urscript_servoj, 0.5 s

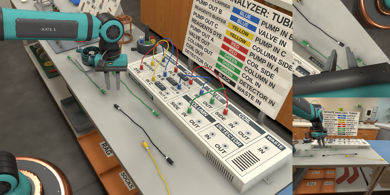R joints 13 -9 113 -6 78 -62, 530 -130 118, -6 -10 -99, -78 63 -1, 25. Camera 105 -848 769, 48 59 -65, 78 -63 0
servoj([0.2218, -0.1576, 1.9805, -0.1099, 1.3587, -1.0886])
rq_move(198)

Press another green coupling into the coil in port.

servoj([0.0870, -0.1639, 2.0200, -0.2524, 1.3350, -1.2742])
